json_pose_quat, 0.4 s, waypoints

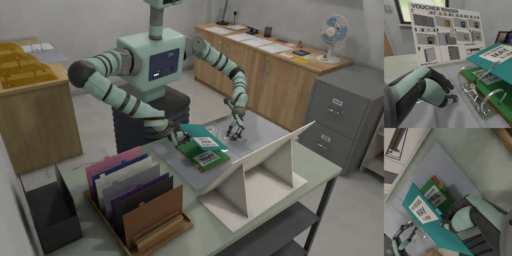R 439 -163 919, 15 97 -21, -3 -21 -98, 0, tips 13 33 104, 18 43 105, 3 42 105. L 486 68 838, -12 -70 -70, -99 17 0, 13, tips 13 -26 105, 18 -52 105, 4 -53 105. Base. Camera 1146 -902 1601, -58 62 -53, 72 70 3
{"right": {"position": [0.439, -0.163, 0.919], "rotation": [0.626, -0.776, 0.061, -0.049], "gripper": 0.000, "thumb": [0.013, 0.033, 0.104], "index": [0.018, 0.043, 0.105], "middle": [0.003, 0.042, 0.105]}, "left": {"position": [0.486, 0.068, 0.838], "rotation": [0.295, 0.595, -0.705, 0.250], "gripper": 0.013, "thumb": [0.013, -0.026, 0.105], "index": [0.018, -0.052, 0.105], "middle": [0.004, -0.053, 0.105]}, "base": [0.000, 0.000, 0.000]}

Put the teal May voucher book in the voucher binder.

{"right": {"position": [0.442, -0.155, 0.902], "rotation": [0.634, -0.771, 0.050, -0.045], "thumb": [0.013, 0.050, 0.097], "index": [0.017, 0.033, 0.100], "middle": [0.004, 0.037, 0.102]}, "left": {"position": [0.486, 0.069, 0.838], "gripper": 0.014, "thumb": [0.012, -0.026, 0.105], "index": [0.018, -0.052, 0.106]}}
